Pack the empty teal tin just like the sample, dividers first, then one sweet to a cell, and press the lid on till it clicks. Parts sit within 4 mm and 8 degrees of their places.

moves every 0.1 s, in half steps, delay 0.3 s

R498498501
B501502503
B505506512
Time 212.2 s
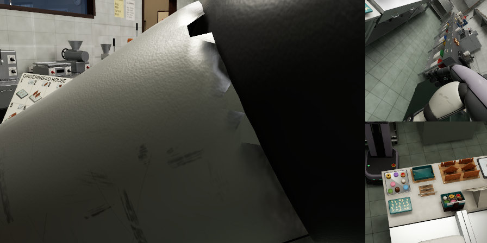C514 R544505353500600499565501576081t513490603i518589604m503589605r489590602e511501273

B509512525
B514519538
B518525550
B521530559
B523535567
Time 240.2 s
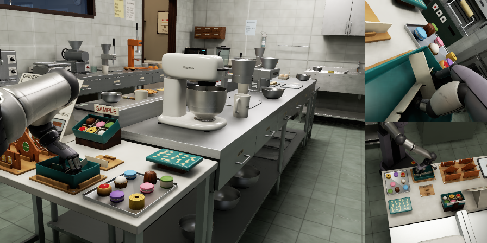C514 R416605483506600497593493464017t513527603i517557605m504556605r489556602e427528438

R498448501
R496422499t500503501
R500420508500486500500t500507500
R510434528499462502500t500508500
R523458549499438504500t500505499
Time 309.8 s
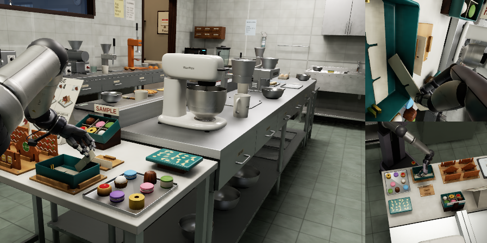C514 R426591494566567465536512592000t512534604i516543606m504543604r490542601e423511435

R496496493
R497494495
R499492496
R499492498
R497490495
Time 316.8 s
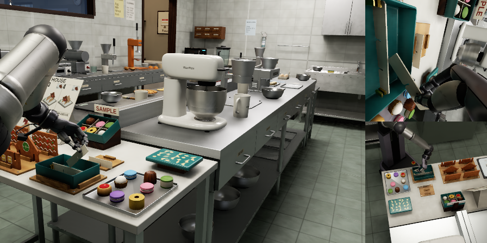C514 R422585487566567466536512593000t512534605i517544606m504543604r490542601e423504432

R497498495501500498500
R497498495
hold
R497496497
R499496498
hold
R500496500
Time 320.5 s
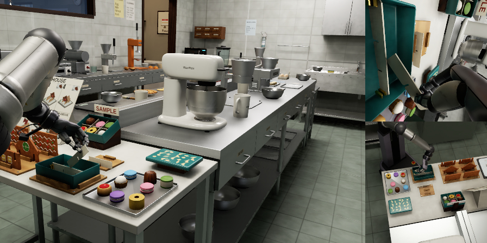C514 R423585488565566463540513591000t512534604i517543606m504543604r490542601e422506433

R494498492
R496498493
hold
hold
hold
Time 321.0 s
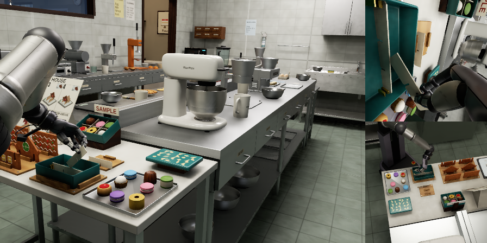C514 R422585486565566463540512591000t513534604i517544606m504543604r490542601e422505432

hold
hold
R508500509498498499500
R517502520
R524506532498498499500
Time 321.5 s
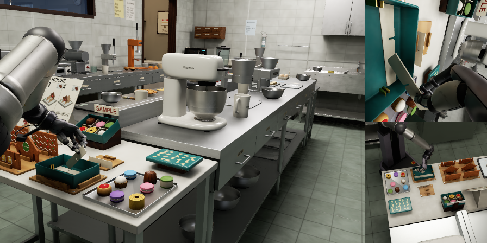C514 R422585486565566463540512591000t513534604i517544606m504543604r490542601e422505432

R524510539
R521514535500498500500
R517518528
R511518518
R507516511
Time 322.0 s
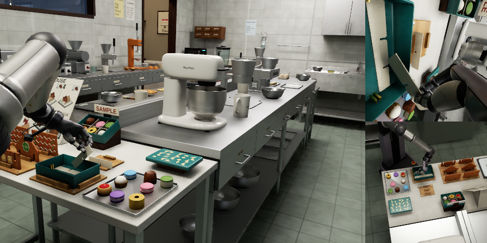C514 R425587491565566462539514591000t513534604i517544606m504543604r490542601e423508433

R503514505
R498510501
R495506496
R492502491
R492500485t500513495m500495497
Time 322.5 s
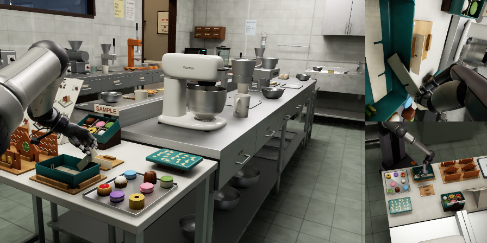C514 R428590495566566463538514591000t513534604i517544606m504543604r490542601e423512435

R491498483
R491498483
R492498485
R493498488
R494498492
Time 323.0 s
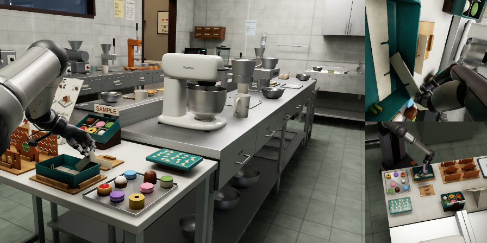C514 R426591493566566463538513592000t513534604i517544606m504543603r490542601e422512435

R495496494
hold
R497494497
R499492498
R499490498
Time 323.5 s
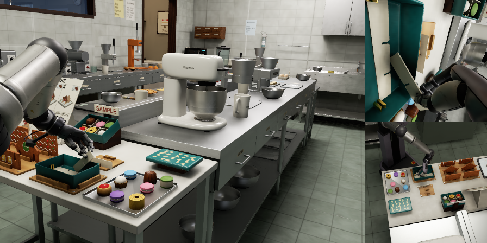C514 R425591492566566463538513592000t513534604i517544606m504542603r490542601e422511435

R499490498
R497486497
R497484495
R495482494
R496484493
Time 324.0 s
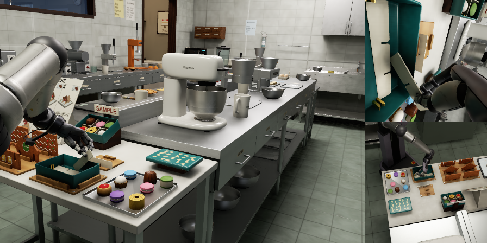C514 R425590491566566463538513592000t513534604i517544606m504542603r490542601e423510434

R494486492
R495488490
R495490490
R494490492
hold
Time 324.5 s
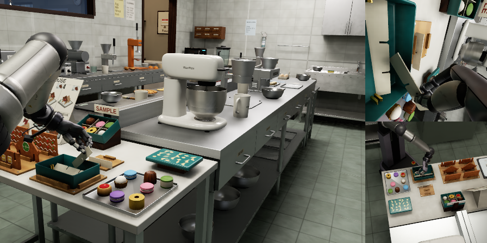C514 R425587491566566463538513592000t513534604i517544606m504542603r490542601e423508434

hold
hold
R499498498
hold
hold
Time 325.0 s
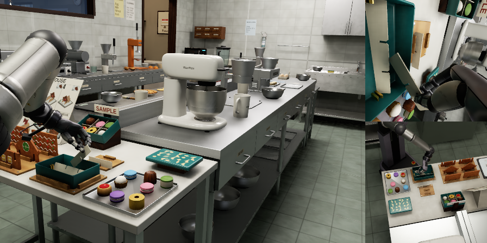C514 R424585490566566463538513592000t513534604i517544606m504542603r490542601e423507433

R497498495
R495496494
R494496492
R494494492
R494494492
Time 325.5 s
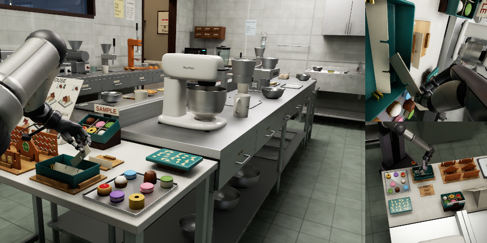C514 R424585489566566463538513591000t513534604i517544606m504542603r490542601e423507433

R494494492
R494496492
R494498492
R496498493
R498498493
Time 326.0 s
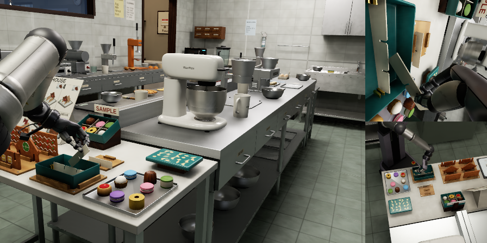C514 R423585488566566463538513592000t513534604i517544606m504542603r490542601e423506432

R498496493
hold
R499498498
hold
hold
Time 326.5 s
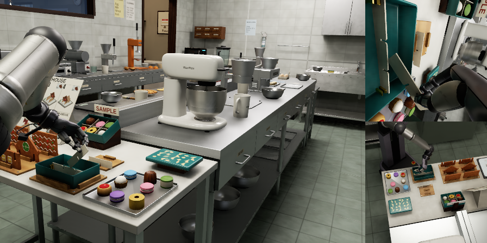C514 R423584487566566463538513592000t513534604i517544606m504542603r490542601e423505432

R498496499
R496494499
R497490497
R499484498
R503462505501500502500
R507444517505500506500
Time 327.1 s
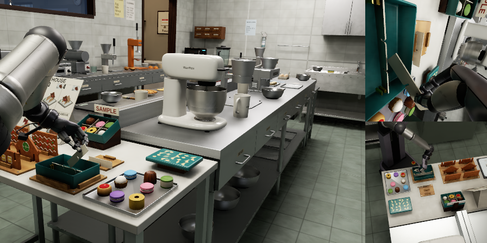C514 R423584487566566463538513591000t513534604i517544606m504542603r490542601e423505432

R520456544513500519500
R534486569523502534500
R543516586532502547500
R548534590540502556500t499513496m500496498
R547540592542500561500
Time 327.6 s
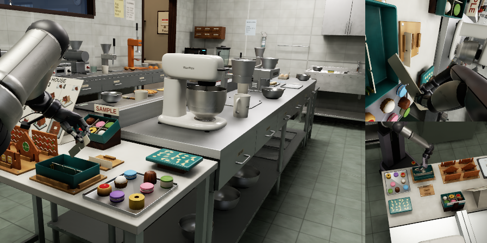C514 R424577491561571466537512592000t513534604i517544606m504542603r490542601e426501430

R545542593544500561500
R544548591540500556500
R540556583534502546500
R526562558522500530500
R511560533514500517500
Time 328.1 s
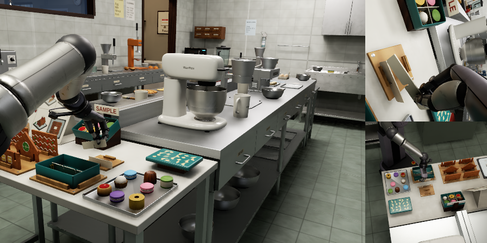C514 R433585511527596488536502593000t512533605i517543606m504543603r490542601e440508430

R500548513
R497536503
R498524499
R497516497
R498506499
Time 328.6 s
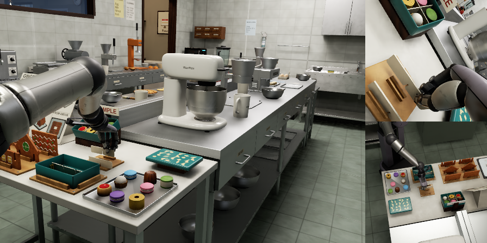C514 R436596521509600500536497593000t512533605i517543606m504543603r490542601e445520432

hold
hold
hold
R499500498496506501500
R498504499493510504500
R498506499493510504500
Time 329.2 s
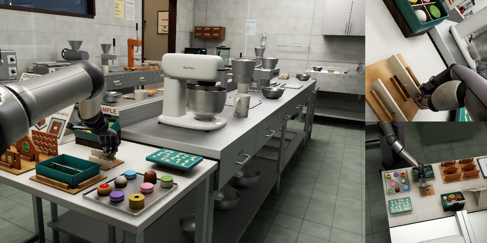C514 R436599522509600500536496593000t512533605i517543606m504543603r490542601e444523433

R498510499
R499510498
R499512496
R499510496
R499508498
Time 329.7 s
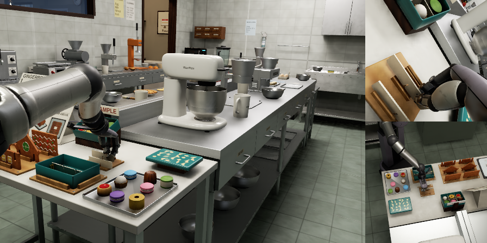C514 R437601522507600496541501591000t512533605i517543606m504543603r490542601e443524434

Rt501514495
hold
hold
Rt500507498i500495499m500498499
Rt499500500i500499500m500499500
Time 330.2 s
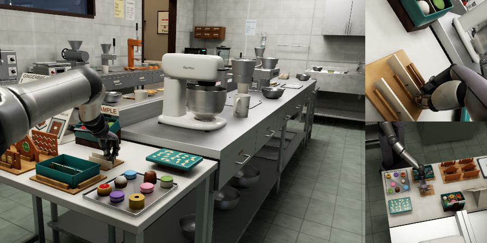C514 R437603521507600496541501591000t512533605i517543606m504543603r490542601e442526434

Rt500498500i500501500m500502500r500502500
Rt500498500i500504500m500503500r500503500
Rt500497499i500508501m500505500r500505500
Rt500493499i500512500m500509501r500509500
Rt500490499i500517498m500511501r500512501
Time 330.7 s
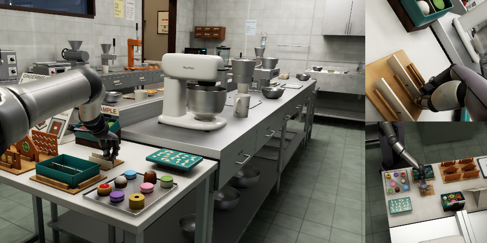C514 R437603521507600496541500591000t512531605i517543606m503543603r490543601e442526434

Rt500493499i500511498m500508501
Rt501496500i500505499m500505501
hold
R499492498
R497480497t500501500
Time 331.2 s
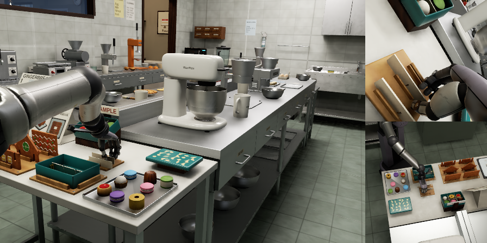C514 R437603521507600496541501591022t512522604i517558605m503555605r490556602e442526434

R497468497
R497456497
R488446486
R471436466501502502500
R450442439
R428462413503504505500
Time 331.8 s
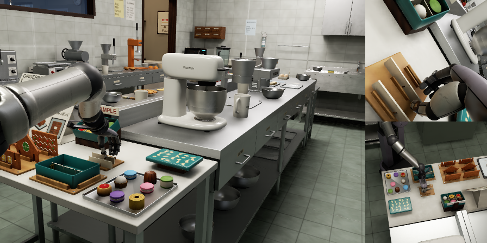C514 R436599521507600496541500591022t513522604i517557605m503556605r490557602e443523433

R416482397503504505500
R414494390502504507500
R424502400502504507500
R439514419
R455522441
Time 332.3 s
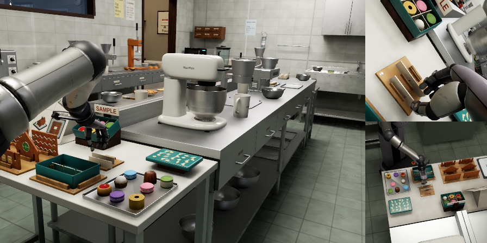C514 R426590509505600498542500591022t513522604i517557605m503556605r490557602e446510428

R468522459499502502500
R478516470
R485510481
R489504486
hold
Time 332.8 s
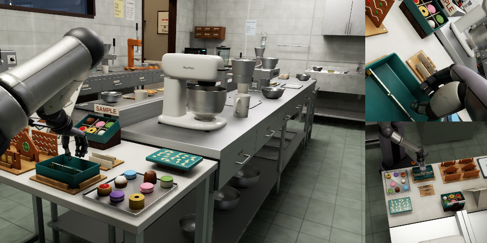C514 R414592493502600499544500590022t513522604i517557605m503556605r490557602e446505425

hold
hold
R492520498
R489540497
R489548497
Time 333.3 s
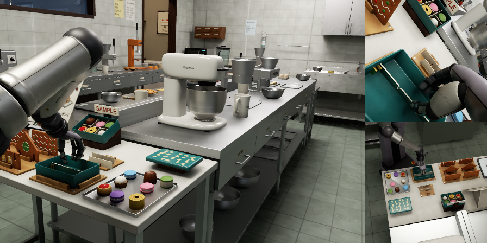C514 R413594491501600499544500590022t513522604i517557605m503556605r490557602e446505426

R492540498
R496524499
R499512498
hold
hold
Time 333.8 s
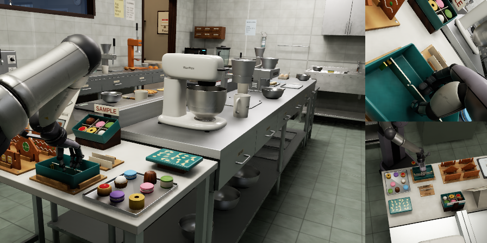C514 R411601490501600499544501590022t513522604i517557605m503556605r490557602e444508428

hold
Rt500504500i501496500m500496500r499496500
Rm500495500r499495500
Rt500504500i500495500m500495500r500495500
Rt500504500i500495500m500495500r500494500
Rt500504500i500495500m500495500r500494500
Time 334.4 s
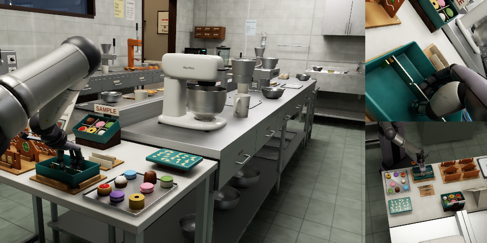C514 R411602490501600499544501590019t513524604i518556605m503555605r490555602e443509429

Rt500504500i500495500m500495500r500494500
Rt500504500i500495500m500495500r500494500
Rt500504500i500495500m500495500r500495500
Rt500504500i500497500m500500499r500499499
Rt500504500i500500499m500501499
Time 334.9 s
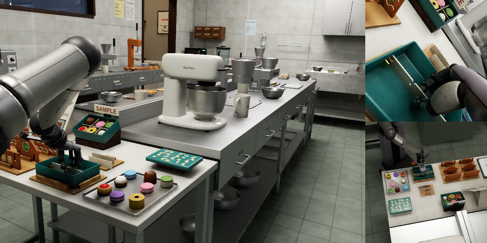C514 R411602490501600499544501590006t513530604i518549605m503548605r489547603e443509429

Rt500504500
Rt500502499i500496499m500498500r500499500
Rt500507497i499492498m500496499
R498494499t501511495i499489497m500494498r501497499
R498490499t501512495r501496499
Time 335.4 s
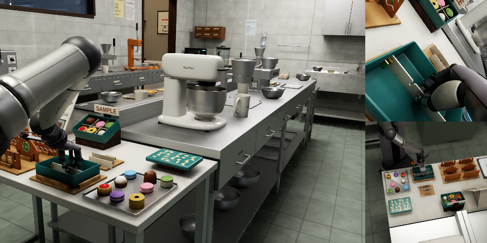C514 R411602491501600499544501590000t513535605i518548605m503547605r489546602e443509429

R499480498
R499472498r500498499
R497468495r500497499
R495468494
R496474493
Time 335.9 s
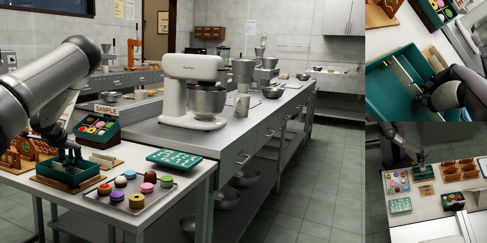C514 R411601491501600499544501590000t513535604i518545606m503545605r490544603e443509429

R496482493
R497492491
hold
R497500497
hold
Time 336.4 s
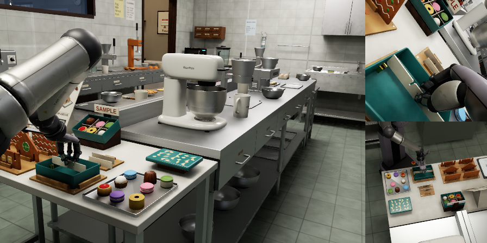C514 R411596490501600499544500590000t513535604i518545606m503544605r489543602e444505427

hold
R497500497507494498500
R495502496511488497500
R495504496511488497500
R496506499
hold
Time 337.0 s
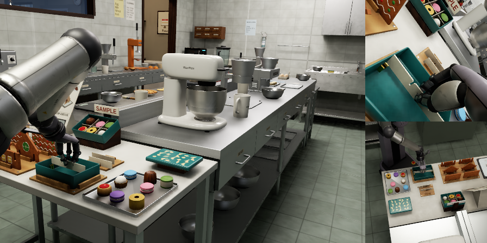C514 R411596489502600500543499590000t513535604i518545606m503544605r489543602e444505426

hold
hold
hold
R499500498
R500502500500498500500
R500506500t501511495i499490496
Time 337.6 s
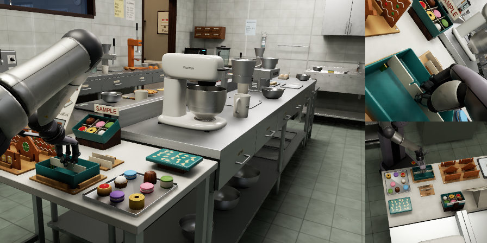C514 R410597489502600505539495592000t513535604i518545606m503544605r489543602e445506426

R500510500
R499516498
R499518498
R499520498
R498518499
R499514498
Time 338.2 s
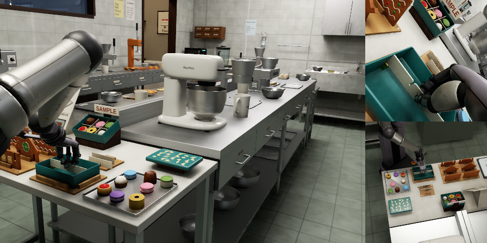C514 R411599489502600504538495592000t513535604i518545606m503544605r489543602e445507427

R497510497
hold
hold
hold
R498502499t500508497i500493497m500499499
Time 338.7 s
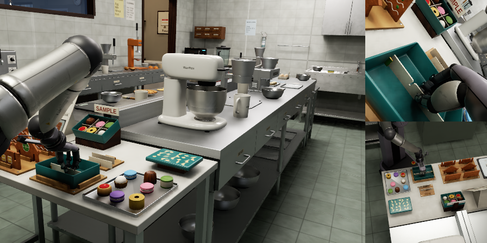C514 R411602489502600505538495592000t513535604i518545606m503544605r489543602e444509428

Rt500503499i500498499m500499500r500499500
Rt500499500i500501500m500501500r500501500
Rt500498500i500502500m500502500r500503500
Rt500497500i500503500m500504500r500504500
Rt500496500i500504500m500505500r500505500
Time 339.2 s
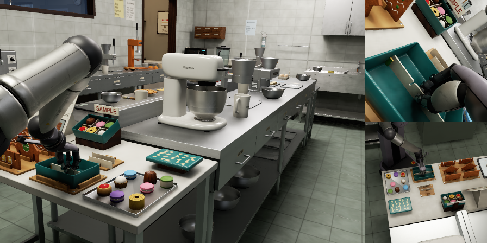C514 R411602489502600505538495592000t513534604i518545605m503544605r489542602e444509428

Rt500490501i500511500m500510501r500509500
Rt500492501i500509500r500509500
Rr500509500
Rt500497500m500503500
hold
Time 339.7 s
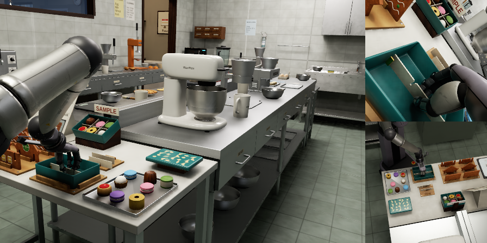C514 R411603489502600504538495592013t513527604i518553606m503552605r489550602e444509428

hold
R499496498
R499482498
R501464498
R501442498
R504428501
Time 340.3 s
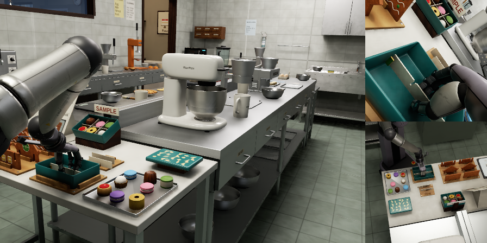C514 R411603489502600504538495592022t513523604i518557605m503557605r489557602e444509428

R516434524498502499500
R535452550498506501500
R554476583496510501500
R569492604495512503500
R576502615495514503500e493556531
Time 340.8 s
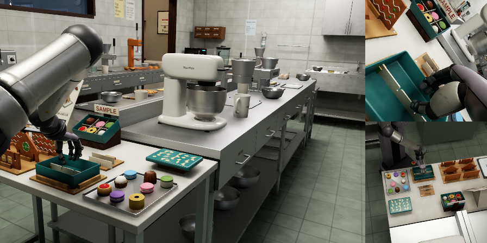C514 R412592490502600504538495592022t513522604i518557605m503557605r489557602e446503424

R577506613496514501500
R566506593496512501500
R551506572
R537504551500504500500
R525502535
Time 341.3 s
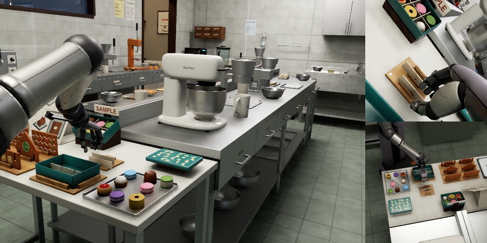C514 R425590510501600500546499589022t513522604i518557605m503557605r489557602e445510428

R516500522
R509498513500502500500
hold
hold
hold
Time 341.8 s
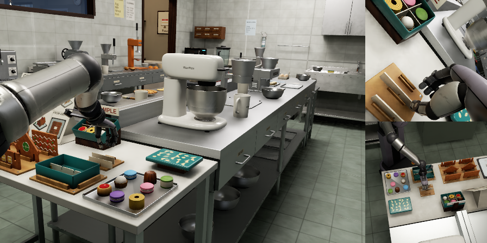C514 R434591522501600499549501587022t513522604i518557605m503557605r489557602e442519433

R499498498
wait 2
R499528498
R499554498
R499562496
R499550496
R499532496
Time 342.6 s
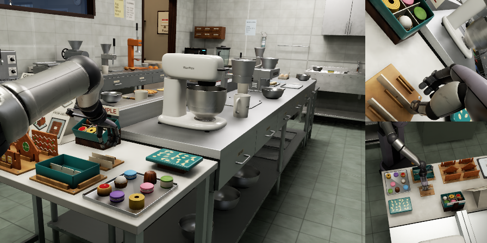C514 R435592523500600498550501587022t513522604i518557605m503557605r489557602e442520433

R499520496
R499510496
R499504498
hold
R499500498
